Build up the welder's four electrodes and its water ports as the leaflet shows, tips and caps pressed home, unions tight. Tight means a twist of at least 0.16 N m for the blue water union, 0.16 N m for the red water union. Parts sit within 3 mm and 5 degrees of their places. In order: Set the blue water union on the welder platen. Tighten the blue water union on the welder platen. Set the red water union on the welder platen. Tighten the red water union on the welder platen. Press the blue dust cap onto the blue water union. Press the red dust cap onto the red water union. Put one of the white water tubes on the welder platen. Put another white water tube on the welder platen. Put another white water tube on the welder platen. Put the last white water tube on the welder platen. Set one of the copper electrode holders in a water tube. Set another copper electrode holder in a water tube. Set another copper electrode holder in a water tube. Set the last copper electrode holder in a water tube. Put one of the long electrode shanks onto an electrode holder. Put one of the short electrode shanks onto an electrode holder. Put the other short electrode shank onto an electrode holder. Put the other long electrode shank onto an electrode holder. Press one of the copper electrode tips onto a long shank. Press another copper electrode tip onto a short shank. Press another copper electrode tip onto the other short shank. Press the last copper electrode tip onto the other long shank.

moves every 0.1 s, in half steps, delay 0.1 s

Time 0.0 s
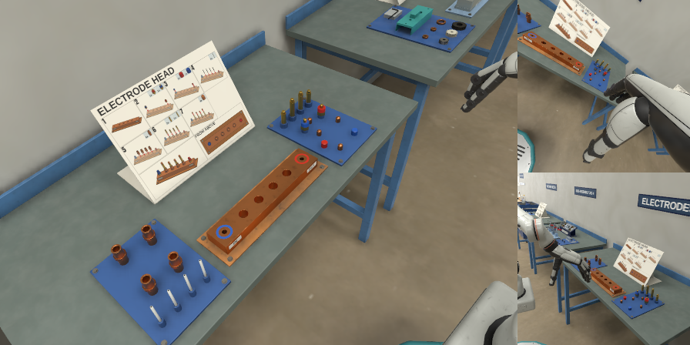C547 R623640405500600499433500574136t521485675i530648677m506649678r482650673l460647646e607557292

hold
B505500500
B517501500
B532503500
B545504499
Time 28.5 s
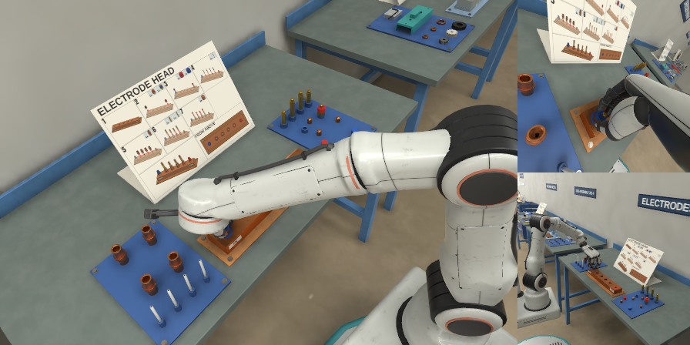C547 R469694385499600500519500598015t521549676i534585678m508585677r486561579l469559572e565589332

R499498502497604498500
R501498503497604498500t506527490m500489495
R501498503497604498500
R503498502497608498500
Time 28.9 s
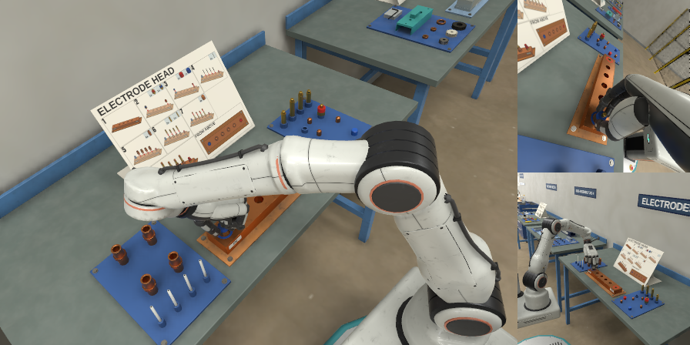C547 R468694385499600501583500555015t521549676i534585678m508585677r486561579l469559572e543598338

R503498502496606500500
R503498502496606500500
R505498503496604502500
R505498503496604502500
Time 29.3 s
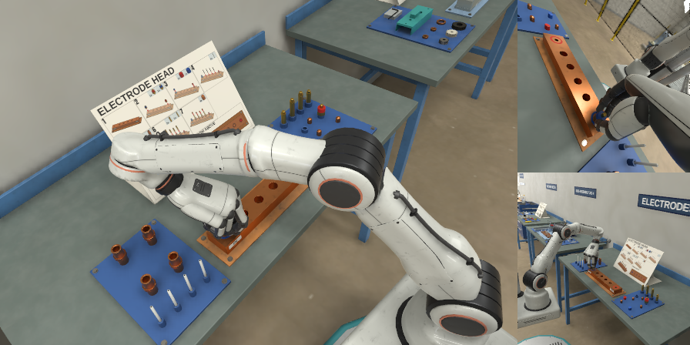C547 R468694385500600502598500478015t522549676i534585678m508585676r486561579l469559572e530609349

R504498500496598502500
R504498500496592502500
R504496500496566502500
hold
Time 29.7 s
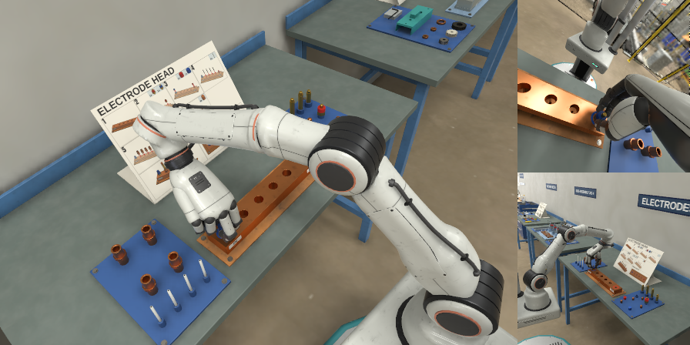C547 R468694385501600501560500420015t521549676i534585678m508585676r486561579l469559572e532611358

R504496500497506505500
R504496498498500503500
hold
hold
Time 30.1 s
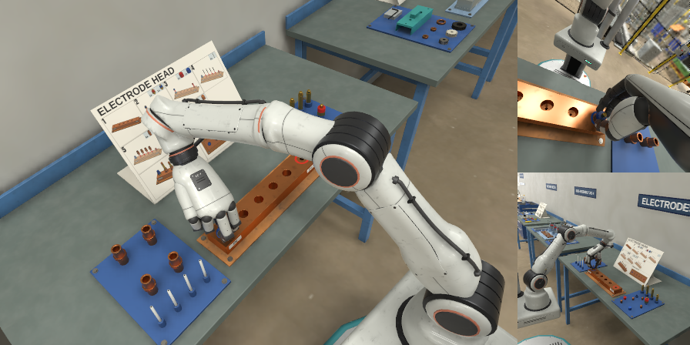C547 R468694385501600501555500416015t522549676i534585678m508584676r486561579l469559572e533610359

Rt503520493i498488496m500493497
R503496499499498502500t501506498i499497499m500498499
R503498499499496502500t500499500i500501500m500501500
R503498499499490502500t500499500i500502500m500501500
R503498499500460500500t500499500i500502500m500502500
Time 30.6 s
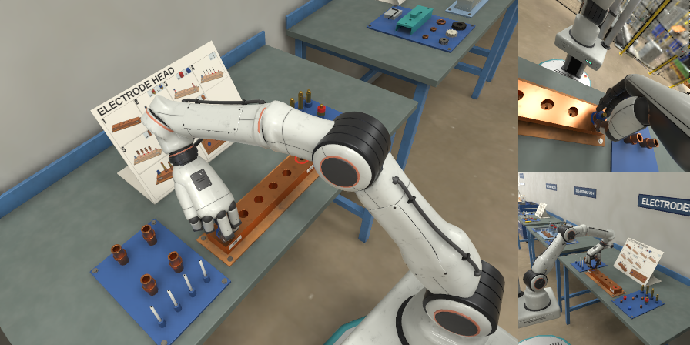C547 R468694385500600500556500417017t522547676i534586678m508585677r486561579l469559572e533610359

R503498499500428500500t500498500i500502500m500502500
R502500497501410498500t500497500i500503500m500503500
R500500496503402499500i500502500m500503500
R500498496504394498500m500501500
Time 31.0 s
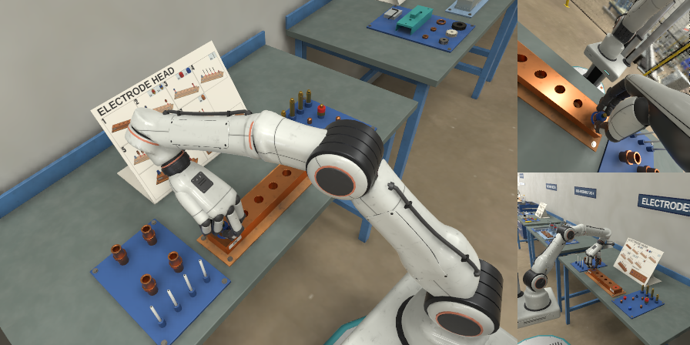C547 R469694385499600499587501451023t521545676i534589678m508588677r486561579l469559572e530611355

R502498497504392498500t500498500i500501500m500501500r500497504l500499502
R502496497502392497500r500497509l501497508
R504496498504396498500i500501500m501501501r500498507l501498506
R504496498503396499500m501501501r500499504l501498508
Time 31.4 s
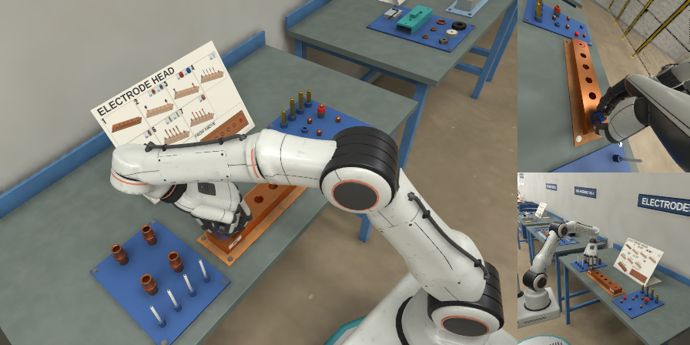C547 R468694385500600499596501528027t521542676i534591678m508590677r486558583l469558575e535604343

R504496498502394501500r500500503l501499506
R504496498502394501500m500501500
R505496496503392502500r500500503
R505496496503396502500r500500503
